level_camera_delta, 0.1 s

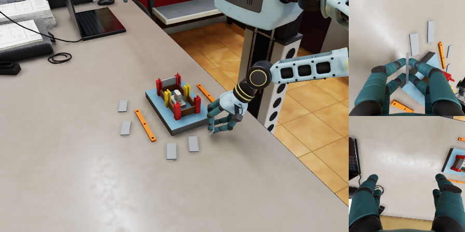R -210 367 1137, 0 100 0, 58 0 -82, 112, tips 19 -66 131, 19 66 131, -19 66 131, -19 -66 131. L 113 623 667, -52 86 3, -85 -52 12, 1, tips 19 9 130, 19 -8 131, -19 -7 131, -19 10 130. Camera 680, -1 66 75, 100 2 0

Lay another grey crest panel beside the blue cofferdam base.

R500500500500500500500t500500500r500500500 L506525495504487508499t500490496i500516493m500516493r500485493
